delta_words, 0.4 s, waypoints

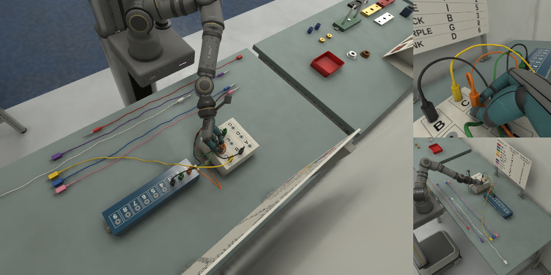R 116 664 327, 65 62 -45, -55 -4 -84, 0, tips 12 32 103, 14 48 104, 6 36 55. Base. Camera 747, 8 87 48, 100 -10 0

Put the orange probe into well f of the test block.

R up 1 tipaway 0 open 20t500485502i499514501m499500507 B500500500
